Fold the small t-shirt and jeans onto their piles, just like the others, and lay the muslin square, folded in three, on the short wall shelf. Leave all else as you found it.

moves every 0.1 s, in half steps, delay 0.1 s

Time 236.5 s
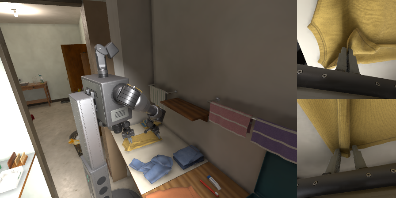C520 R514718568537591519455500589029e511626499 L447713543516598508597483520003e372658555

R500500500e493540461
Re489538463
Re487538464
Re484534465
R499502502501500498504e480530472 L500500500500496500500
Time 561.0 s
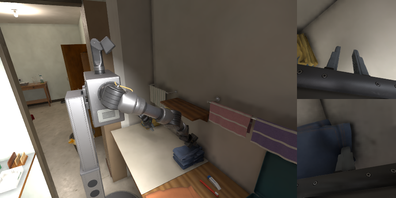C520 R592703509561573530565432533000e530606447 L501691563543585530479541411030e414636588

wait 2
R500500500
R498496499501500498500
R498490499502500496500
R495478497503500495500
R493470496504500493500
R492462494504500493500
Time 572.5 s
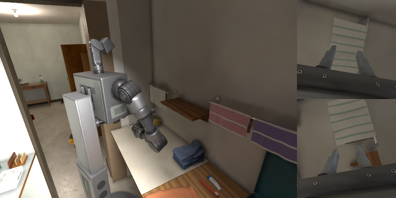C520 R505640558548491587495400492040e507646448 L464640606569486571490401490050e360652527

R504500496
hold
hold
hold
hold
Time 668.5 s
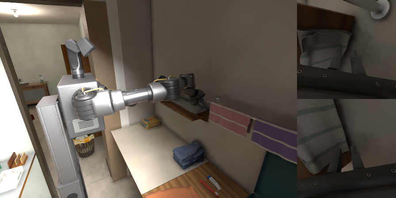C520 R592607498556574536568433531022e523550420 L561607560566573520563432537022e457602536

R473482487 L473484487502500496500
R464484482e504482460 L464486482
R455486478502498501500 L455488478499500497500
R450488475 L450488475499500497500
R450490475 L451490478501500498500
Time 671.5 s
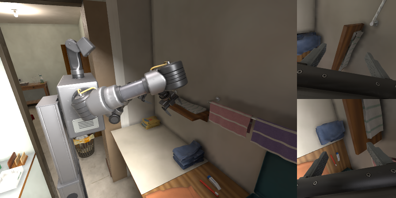C520 R536603472548580536574441533102e522530393 L502605543583549526541414530102e414642537

R455518482496500507505e496488503 L453532499501500498505e435526505
R461518485497500505500e496488504 L459530497499500497500e438522507
R466516488499500506503e497492501 L465524498499500497503
R472512488 L471520499501500498500
R485508490 L481512497
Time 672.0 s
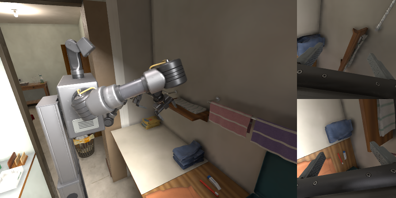C520 R527607469544583535576445534110e521528393 L492611543584547526539413530110e400647538

R494504495499498502500
hold
hold
hold
hold
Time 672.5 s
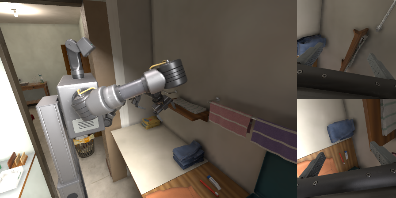C520 R526607468543583535576445535110e521528393 L492612542584547526539413530110e399648539

hold
hold
L500500500
hold
hold
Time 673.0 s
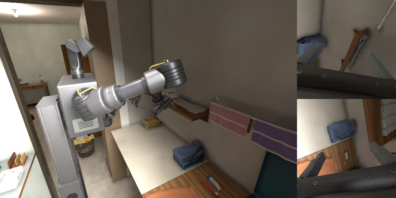C520 R526607468543583535576445535110e521528393 L491612542584547526539413530110e399648539

hold
hold
hold
hold
hold
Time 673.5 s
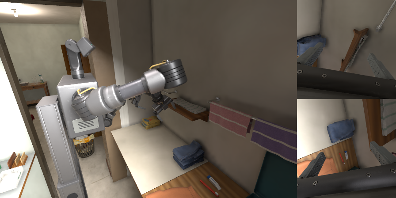C520 R526607468543583535576446535110e521528393 L492612542584547526539413530110e399648539

done
